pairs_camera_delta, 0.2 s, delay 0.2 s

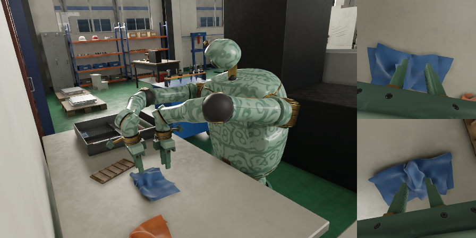R -160 197 959, 15 91 39, -46 -28 84, 34. L -53 187 987, 4 95 31, 46 26 -85, 34. Base. Camera 570, -7 -94 -32

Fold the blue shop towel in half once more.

R: position x=-4 y=-11 z=+20 rotation rx=+0.9 ry=+15.1 rz=+7.4 | L: position x=+13 y=+0 z=-13 rotation rx=+1.2 ry=+13.9 rz=+3.6 | base forward=+0 left=+0 turn_left=+0.0
